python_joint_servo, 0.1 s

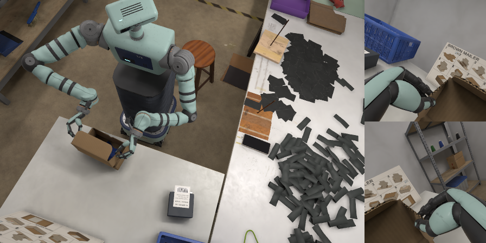R joints 83 58 -93 127 140 106 -23, 564 -128 910, 78 56 -30, 58 -81 -1, 1, tips 14 32 104, 18 45 105, 3 45 105. L joints 35 28 -30 120 6 -74 148, 584 93 911, 68 -67 -30, -71 -71 0, 1, tips 14 -33 105, 17 -47 106, 3 -46 105. Torso joints 173. Base. Camera 819 379 1992, -42 -4 -91, -30 95 10
right.servo_j([1.453, 1.021, -1.626, 2.213, 2.438, 1.857, -0.408])
right.gripper.move(0.001)
right.move_thumb(0.014, 0.032, 0.104)
right.move_index(0.018, 0.045, 0.105)
right.move_middle(0.003, 0.045, 0.105)
left.servo_j([0.604, 0.493, -0.521, 2.091, 0.111, -1.295, 2.575])
left.gripper.move(0.001)
left.move_thumb(0.014, -0.033, 0.105)
left.move_index(0.017, -0.047, 0.106)
left.move_middle(0.003, -0.046, 0.105)
torso.move(0.173)
base.move(0.000, 0.000, 0.000)

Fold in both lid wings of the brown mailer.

right.servo_j([1.463, 0.970, -1.618, 2.183, 2.442, 1.889, -0.430])
right.gripper.move(0.000)
right.move_thumb(0.013, 0.040, 0.101)
right.move_index(0.017, 0.039, 0.103)
right.move_middle(0.003, 0.042, 0.104)
left.servo_j([0.611, 0.439, -0.536, 2.075, 0.069, -1.330, 2.588])
left.gripper.move(0.000)
left.move_thumb(0.014, -0.042, 0.102)
left.move_index(0.017, -0.039, 0.103)
left.move_middle(0.003, -0.043, 0.104)
